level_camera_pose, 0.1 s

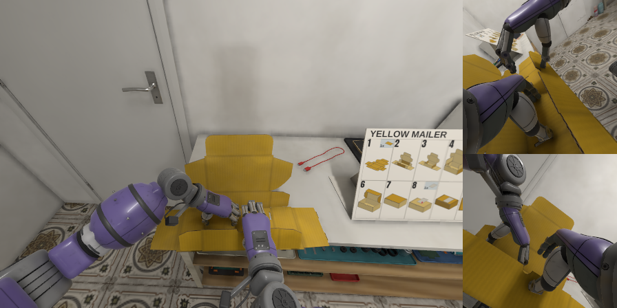R 45 474 243, -3 79 62, -4 -62 78, 59, tips 13 8 124, 21 82 125, 4 82 125, -12 83 122. L -36 537 276, 0 100 6, -100 0 -2, 69, tips 15 -4 125, 20 -89 125, 4 -87 125, -13 -92 122. Base. Camera 1314, 0 66 75, 100 0 0
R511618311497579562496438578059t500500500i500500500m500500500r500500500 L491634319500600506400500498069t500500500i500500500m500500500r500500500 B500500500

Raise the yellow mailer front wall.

R511620313497580560496440580047t502512500 L491638319500600505400500498055t500496500i501500500m500497500
